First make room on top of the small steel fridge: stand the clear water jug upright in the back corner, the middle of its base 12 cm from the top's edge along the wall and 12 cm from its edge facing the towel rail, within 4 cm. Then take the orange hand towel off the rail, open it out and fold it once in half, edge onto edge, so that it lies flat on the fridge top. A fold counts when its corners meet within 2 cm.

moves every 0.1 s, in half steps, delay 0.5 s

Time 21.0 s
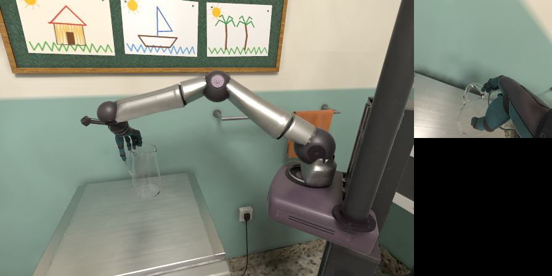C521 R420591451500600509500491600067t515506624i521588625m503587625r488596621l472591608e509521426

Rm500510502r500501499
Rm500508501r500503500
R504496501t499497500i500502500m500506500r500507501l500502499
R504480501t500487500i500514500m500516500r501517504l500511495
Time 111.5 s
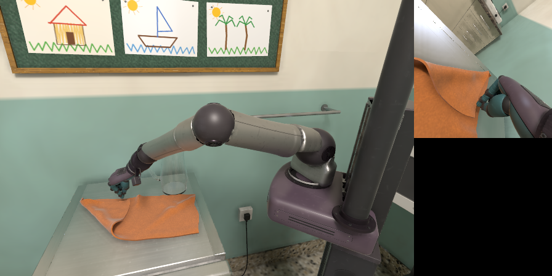C521 R417629431491597524401494489000t508546623i520544623m506543574r490540566l478539560e505536373

Rt502500500i500502500
Ri500504501m499500500
Rt502500500m500500501
Rr500500501l500500501
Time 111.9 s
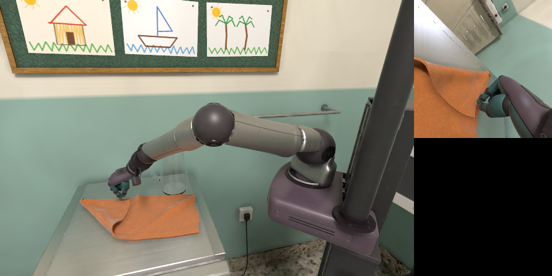C521 R417629431491597524401494489000t510542624i520549625m506543574r490540566l478539560e505536373

hold
hold
hold
hold
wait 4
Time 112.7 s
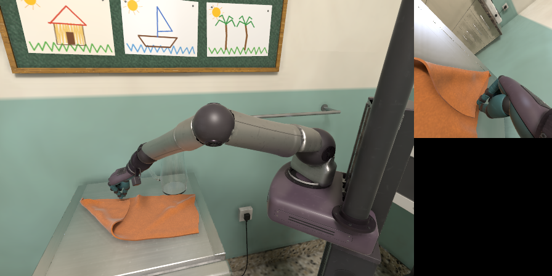C521 R417629431491597524401494489000t510541624i520548625m506543574r490540566l479539560e505536373

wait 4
Ri500503500
hold
Rt502501500
hold
R504500501t502495501i499508502
R504502501t502485501i498519502
R504504501502498500500t502478501i498526501
R504506503t502481500i499522500
R504506503i498513498
R504506503502498498500
R504506503t501498499
R504506503502498498500i499501500
R504506503
R504504501502498500500t501500500
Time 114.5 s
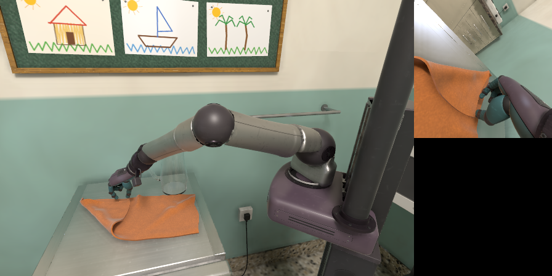C521 R417630431491597524401494488023t512520625i518573626m506543574r490540566l479539560e505537373

R504504501502498500500i499500500
R506506501t501500500
R506508503502498500500
R504510503
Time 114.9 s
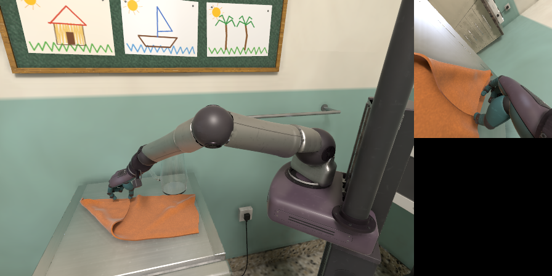C521 R417631431492596525401495487027t514518624i516576625m506543574r490540566l479539560e505538373

R504514503
R504518501
R504520501
R504520501
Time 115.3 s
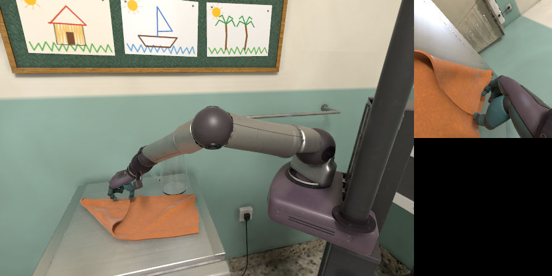C521 R418632431492596526401495486027t514518624i515576625m506543574r490540566l479539560e505539373

R502514502
R502506502500500500500
hold
hold
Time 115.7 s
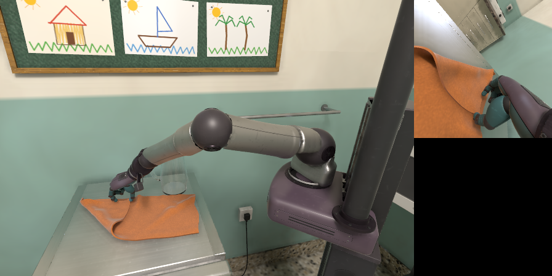C521 R418635432491596527401495486027t515518624i515576625m506543574r490540566l479539560e504540373

hold
R500500500t501505500i500496500
R498500500
R496500499i500496500
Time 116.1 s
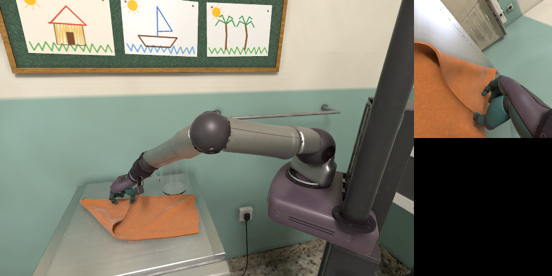C521 R418637432491596527401495486027t515518624i515576625m506543574r490540566l479539560e504542374

R496500499t500504500i500496500
R496500499i500496500
R496500499t500504500i500496500
R494500499t500504500i500496500
R494500499t500504500i500496500
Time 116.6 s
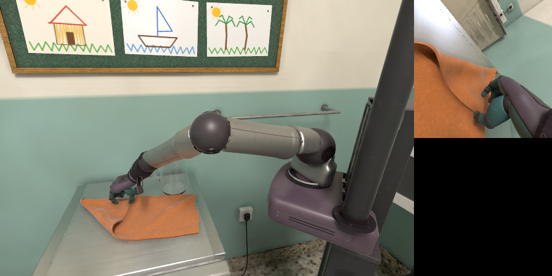C521 R417637432491596527401495486022t515521624i515573625m506543574r490540566l479539560e503542374

R494500497t500504500i500496500
R496500497t500504500i500496500
R496500497t500504500i500496500
R494500497t500505500i500496500
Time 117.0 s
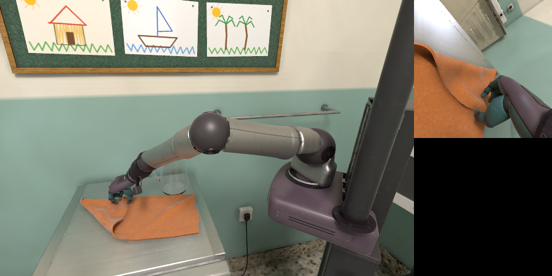C521 R416637431492596527401495486017t515524624i515569625m506543574r490540566l479539560e503542374

R494500497t501505500i501495500
R494500497t501505500i501495500
Rt501505500i501495500
Rt500506500i500495500
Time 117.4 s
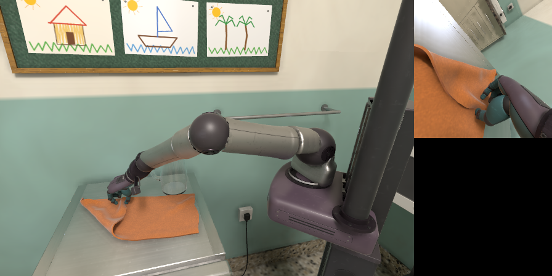C521 R415637431492596527401495486011t514528624i515564625m506543574r490540566l479539560e503542375

Rt500507500i500495500
Rt501508499i501494500
Rt501505499i501492499
Rt501503499i501491499
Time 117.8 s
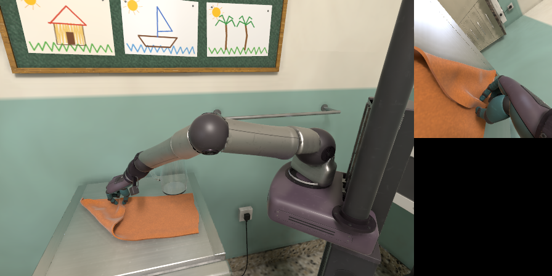C521 R414637431492596527401495486005t515531625i516560626m506543574r490540566l479539560e503543375

Rt501507498i501493498
Rt501515496i502487496m500500498r500500498l500501498
Rt502522493i503482493m500500497r500500497l501500497
Rt502525492i503482492m500500497
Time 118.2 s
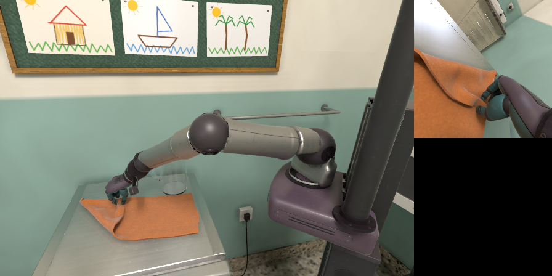C521 R414637431491596527401495486002t514534626i516558627m506543574r490540566l479539560e503543375

Rt502526491i503481492m500500497r500500497l501500497
Ri503481492m500500497r500500497
Rm500500497l500500498
Rm500500497r500500497l500500498
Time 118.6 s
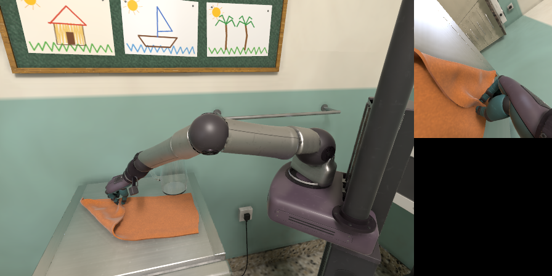C521 R414637431491596527401495486000t514533626i517551625m506543572r490540565l479539558e503543375

Rt502524492m500500497l500500498
Rm500500497r500501497l500501498
R502498498m500500497r500501497l500501498
R501486496498498500500
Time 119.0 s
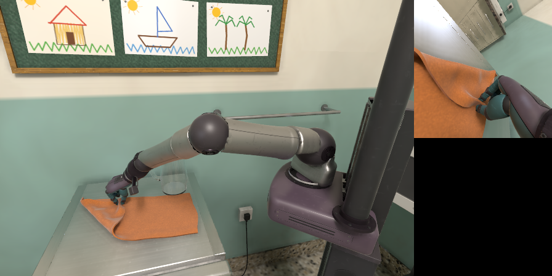C521 R414637431491596527401495486000t515536625i518553626m506544568r490540561l479539555e503543375

R499472494494498499500m500501498r500501498l500501499e505490497
R497460492l500501499e506480499
R497454490494500499500m500501499r499501499e506478499
R497454490494500501500r499501499l500501499e506476501
R499462492494500501500r499502499e504482501
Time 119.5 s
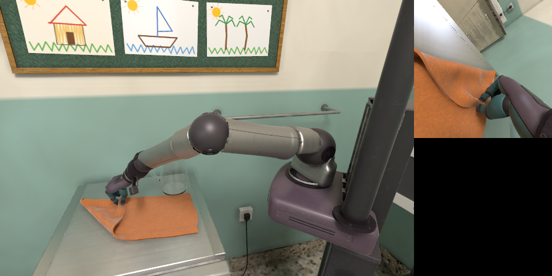C521 R414637431492596527401495486000t515536626i518553626m506544564r490541557l479540552e503542375

R501476496
Rr500501500
hold
hold
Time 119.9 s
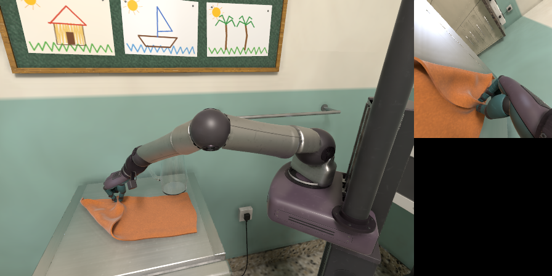C521 R413630429492597523401495486000t515537626i518553626m506545563r490542556l478541551e504539375

hold
hold
hold
R499486496498500500500
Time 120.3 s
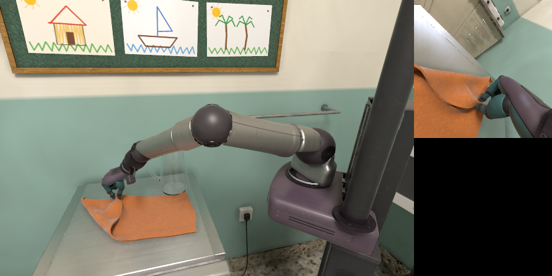C521 R412628428492597522401495486000t515537626i518553626m506545563r490543556l478542551e504537375

R495474491496500499500
R492462487494500499500
R492458483494500499500
R490458482494500499500
R492462485494500499500
R495474491
hold
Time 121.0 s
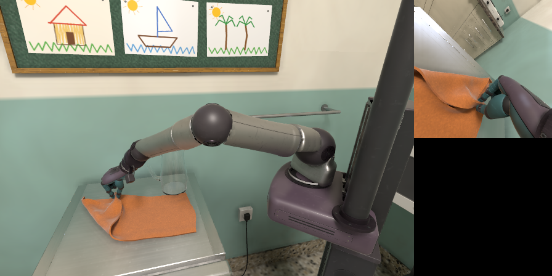C521 R412625427492598520401495486000t515537626i518553626m506545563r490543556l478542551e505536375

hold
R502496500
hold
hold
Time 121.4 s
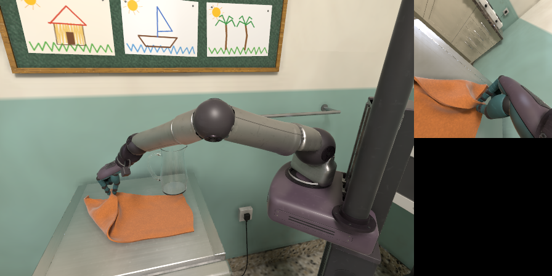C521 R410619425492598517401495486000t515537626i518553626m506545563r490543556l478542551e506533375

hold
R500508500
R498518500
R494530501e489528505
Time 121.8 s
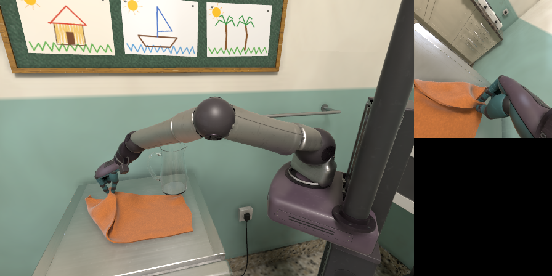C521 R410618424493598517401495486000t515537626i518553626m506545563r490543556l478542551e506533375

R494536501e487532504
R492540499e487534506
R492538499e487532508
R492538501e486532510
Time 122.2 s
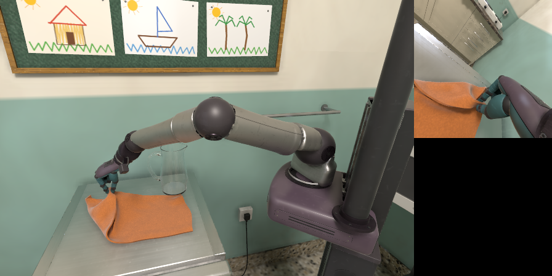C521 R409619424493598517401495486000t515537626i518553626m506545563r490543556l478542551e505534375

R492532501
R496522501
hold
hold
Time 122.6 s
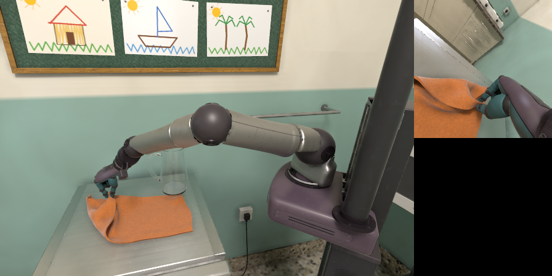C521 R408625424493598516401495486000t515537626i518553626m506545563r490543556l478542551e504539376

hold
hold
Rt502519493i501482493m500500501r500500501l500500501
Rt501506496i499496497m500499505r500499502l500500503
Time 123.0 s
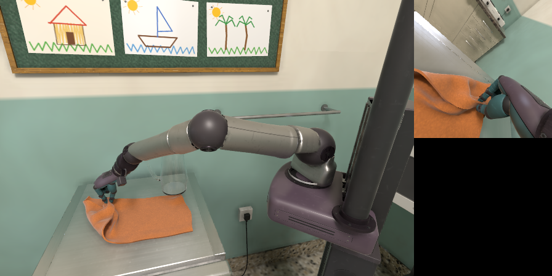C521 R406630424493598517401495486000t515537626i518553626m506545563r490543556l478542551e502542377

Rt500492499i496513500m500500506r500499505l501498506
Rt500485499i491519500m500498508r500498505l501498505
R504498501t503483500i496519499m500500507
Rt501490500i497510499r500500502l500500502
Rt500497500i498503499m500500502r500500502l500500502
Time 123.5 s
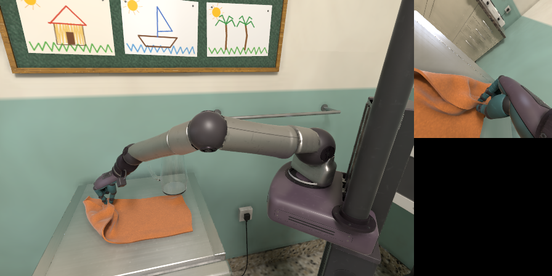C521 R406630424493598517401495486000t515538625i524551626m506545563r490543556l478542551e502542377

Ri499499500m500500501r500500502
Rr500500502
Rt500501500r500500502l501500501
hold
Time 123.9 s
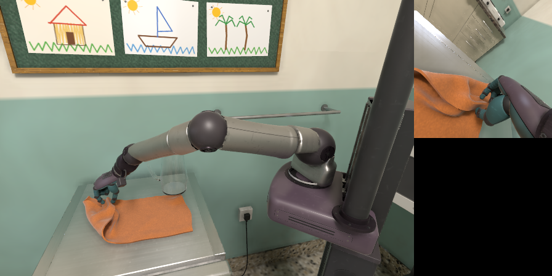C521 R406630424493598517401495486018t515524624i516570625m506543573r490541562l478540556e502542377

Rr500499501
Rr500499501l500499501
hold
R504492501
R504480501
R506468499500500498500
R508460499
R508456499
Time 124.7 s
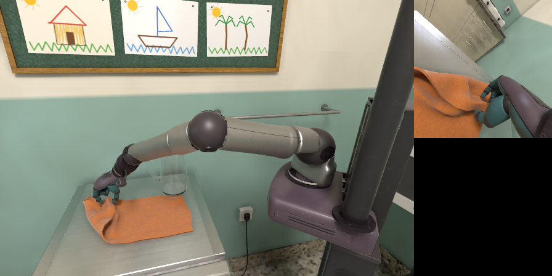C521 R406630424493598517401495486019t515523624i515571625m506543574r490540566l479539560e502542377

R508458501500500498500
R508466501
R506478501
R504488501
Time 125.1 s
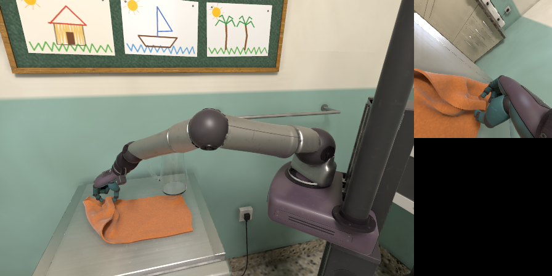C521 R407627424493598517401496486019t515523624i515571625m506543574r490540566l478539560e503540377

hold
hold
hold
hold
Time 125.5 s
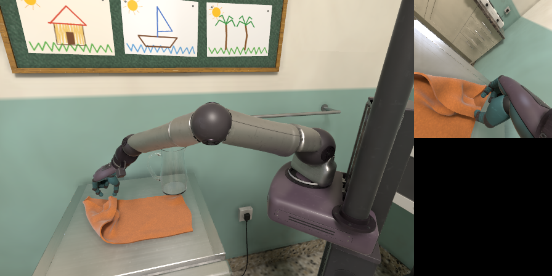C521 R408621424494598517401496486019t515523624i515571625m506543574r490540566l478539560e504536376

Re500486516
Re501466535
Re502450553
R504498503e503448561
Re505450565
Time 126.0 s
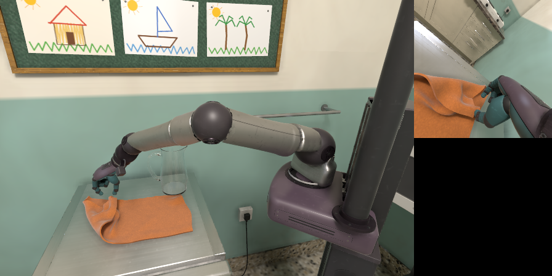C521 R408621424494598517401497486019t515523624i515571625m506543574r490540566l478539560e504536376

Re505458565
Re505464563
Re505470561
Re504476559
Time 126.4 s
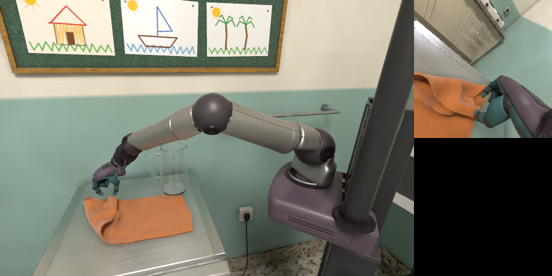C521 R408621424494598517401497486019t515523624i515571625m506543574r490540566l478539560e505529383

Re504480557
Re504486553
Re505488549
R508498501499500506500e508484558
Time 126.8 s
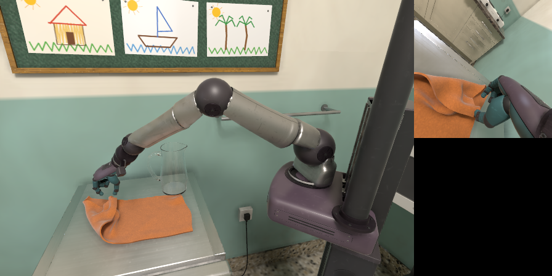C521 R408621424494598517401497486019t515523624i515571625m506543574r490540566l478539560e506522393

R516500504496504514500e516478573
R527504508495506523500
R539506512493508531500
R545506512493510535500
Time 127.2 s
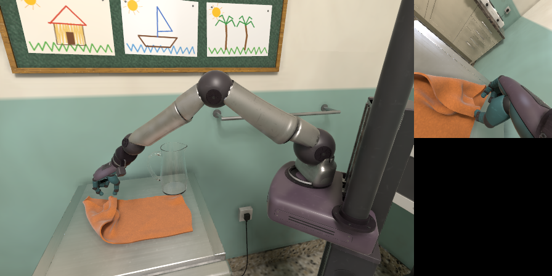C521 R408621424494598517401497486019t515523624i515571625m506543574r490540566l478539560e507519402

R545502511492512539500e547526681
R540502506492510543500e543548664
R534506503491508545500e536570645
R528514502491506545500
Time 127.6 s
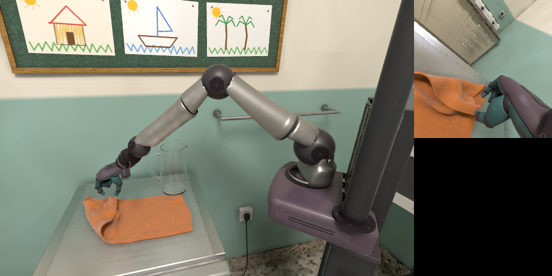C521 R411622425485598515402486489019t515523624i515571625m506543574r490540566l478539560e511515418

R524522501491506545500
R520526501492504541500
R518526501493504535500
R514520500494502525500
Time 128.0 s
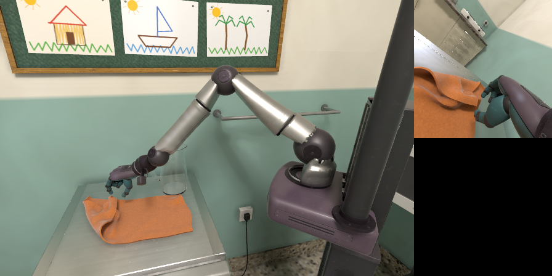C521 R417624427464592514407465495019t515523624i515571625m506543574r490540566l478539560e518521445

hold
R504506499499500508500
hold
hold
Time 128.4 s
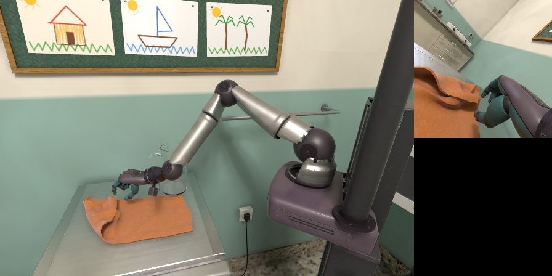C521 R419627427444582512417444500019t515523624i515571625m506543574r490540566l478539560e521535459

hold
R493504495499500508500
R483510490500500514500
R474512486499500518500
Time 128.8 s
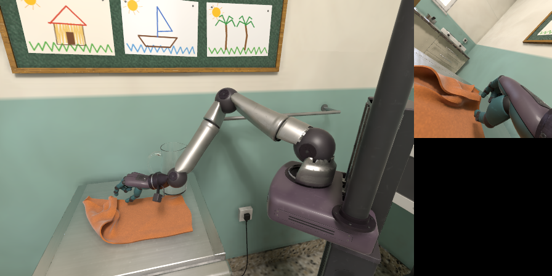C521 R419628427439579511421439501019t515523624i515571625m506543574r490540566l478539560e521540461

R469510488500500516500
R467506489500500512500
R469502491501500508500
R473500494
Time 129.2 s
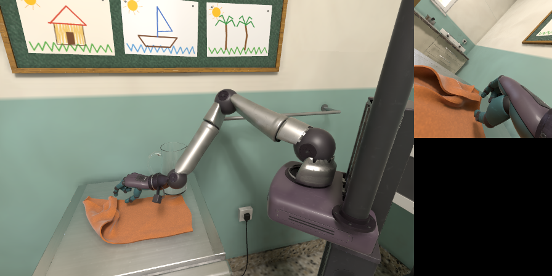C521 R418629427437576511423436501019t515523624i515571625m506543574r490540566l478539560e520543461

R474498496499500504500
hold
R492498499
hold
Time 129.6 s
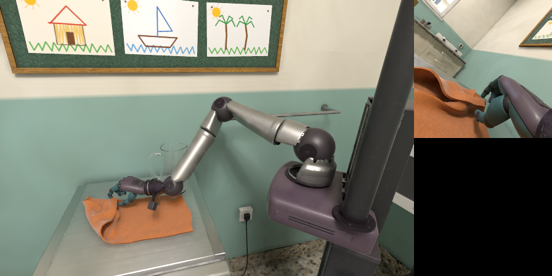C521 R412630425431572511428431501019t515523624i515571625m506543574r490540566l478539560e517549459

hold
hold
R504496501t500504500i500495500
R506496501
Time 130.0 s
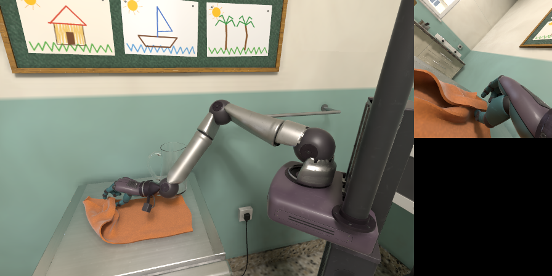C521 R409630424430571511429430501019t515523624i515571625m506543574r490540566l478539560e515551458

R508494501t500504500
R508494501t500504500i500495500e505502507
R508494501i500495500
R508494501t500503500
R508494501t500503500i501495500
R508494499t500504500i501495500
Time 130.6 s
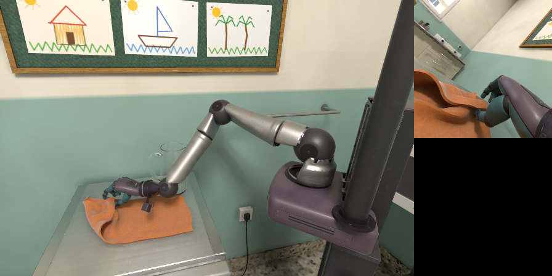C521 R409630424430571511429429501014t515526624i515567625m507543574r490540566l478539560e515550458

R508494499i501495500
R508494499t500504500i501495500
R506494501t500504500i500495500
Rt500504500i500495500
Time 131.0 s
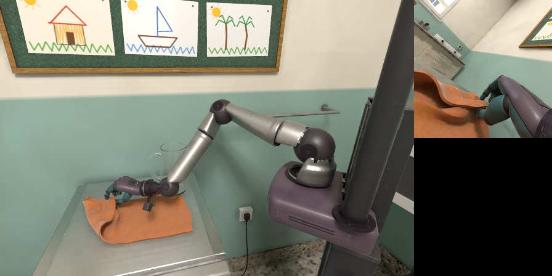C521 R410629424430571511429429501008t515530624i515562625m506543574r490540566l478539560e516550459

Rt499504500i500495499
Rt500504500i501495499
Rt500505500i501494499
Rt500506500
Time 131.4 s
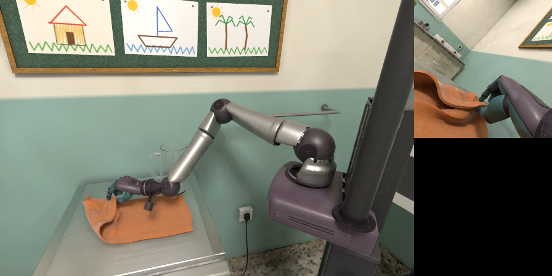C521 R411629424430571511429429501001t515534624i517556626m506544574r490540566l478539560e516549459

Rt500507499
Rt500507498
Rt500512496i501490497m500500498r500500499l500501499
Rt501517494i503484494m500500497r500500497l501500497
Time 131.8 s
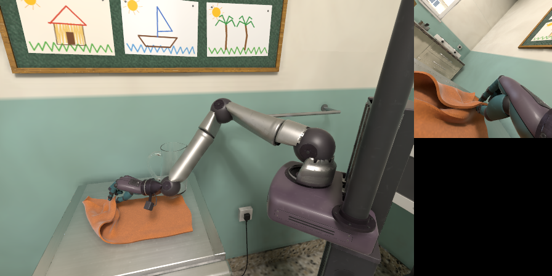C521 R411629424430571511429429501000t515536625i516554626m506544574r490540566l478539560e517549459

Rt501519493i503483493m500500497
Rm500500497r500500497l501501497
Rm500500497r500500497l501501497
Rm500500497
Rm500500497r500500497l500500498
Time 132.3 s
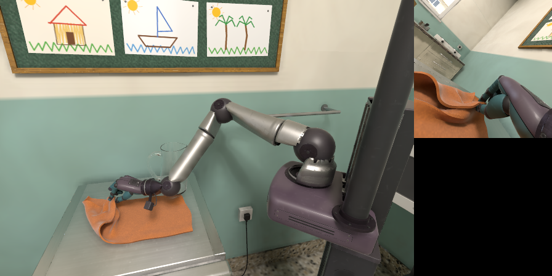C521 R411628424430571511429429501000t516537626i516552626m506544573r490540565l478539559e517549459

R502492498500500498500m500500497r500501497l500500498
R497480495501498496500m500500497l500500498
R493466491499494492500m500500497r500501497l500501498
R488454488498492488500m500500497
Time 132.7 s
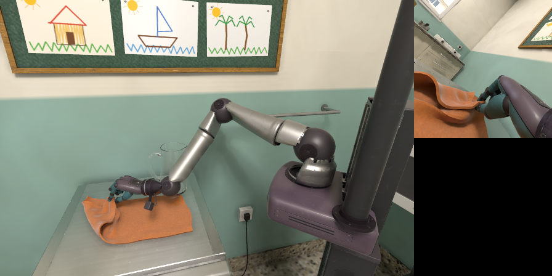C521 R411628424430571511429429501000t518537625i520552626m506544569r490540561l479540555e517549459

R486448488498492484500m500501498r500501498l500501499
R486446488498492484500l500501499
R490454488500494488500m500501499r499501499
R495470493499496492500r499501499
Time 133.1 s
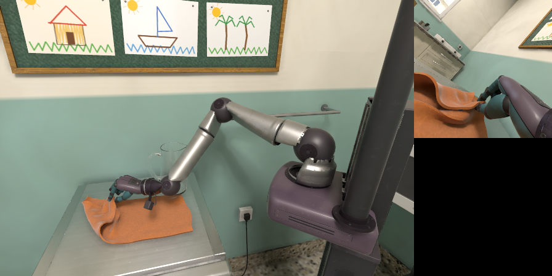C521 R410627424431571511428430500000t518537625i520552626m507544566r490541558l479540553e517546459

hold
hold
hold
hold
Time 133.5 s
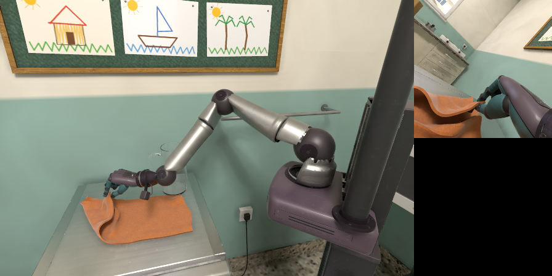C521 R408620422437577507423437498000t518537625i520552626m506545563r490542556l478541551e518537456

hold
hold
hold
R495486491500498498500
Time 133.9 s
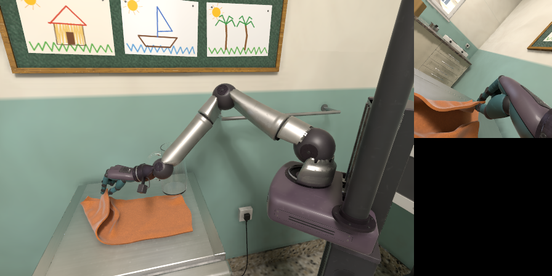C521 R407617421439579506421439497000t518537625i520552626m506545563r490543556l478542551e518535455

R486474482499494492500
R469454465498490484500
R457440449497484477500
R443436433496480475500
R435442420495478477500
R428458411495476481500
R425476404494474487500
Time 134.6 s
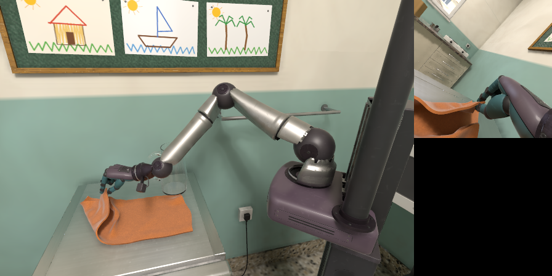C521 R406615419441580505420441496000t518537625i520552626m506545563r490543556l478542551e517531453

R425504404495470493500
R430528409496468499500
R436548414497468504500
R444562423497470506500
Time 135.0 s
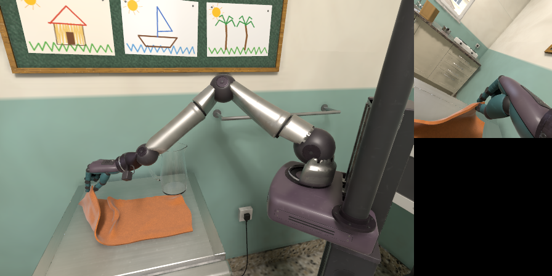C521 R397607408452588497413452488000t518537625i520552626m506545563r490543556l478542551e513524439

R455572431497474504500
R466582443497478504500
R475584450500482502500
R480584457500486502500
